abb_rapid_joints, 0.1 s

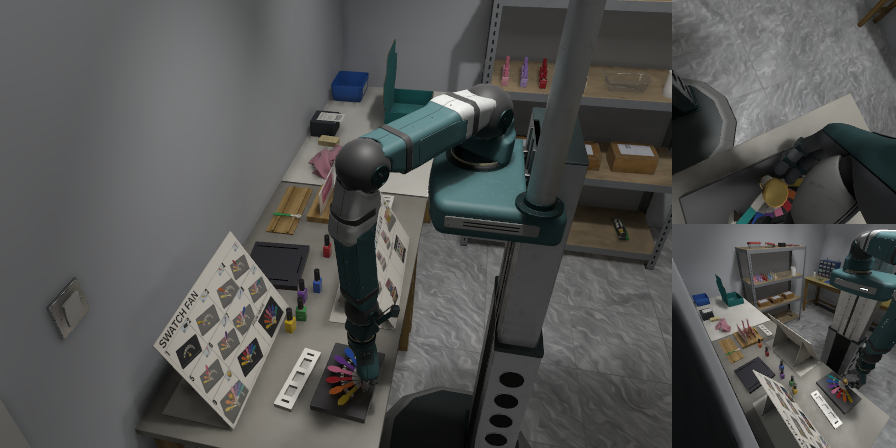R joints -53 83 103 -6 -59, 266 237 90, 23 -56 -80, -30 74 -60, 46, tips 15 17 124, 23 78 125, 6 78 125. Torso joints 993. Base. Camera 105 1110 1193, 20 -77 -60, -97 -23 -3
MoveAbsJ [-52.9,82.7,103.0,-6.0,-59.3], vmax, fine, tool0;
g_MoveTo 46.1;
Set_thumb [15.1,16.7,124.0];
Set_index [23.3,77.7,125.0];
Set_middle [6.0,77.9,124.8];
Set_torso [992.7];
Set_base [0.0,0.0,0.0];

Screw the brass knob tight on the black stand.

MoveAbsJ [-54.9,83.2,104.6,-7.6,-83.8], vmax, fine, tool0;
g_MoveTo 46.6;
Set_thumb [15.1,16.6,124.0];
Set_index [23.3,77.5,124.9];
Set_middle [6.0,77.8,124.9];
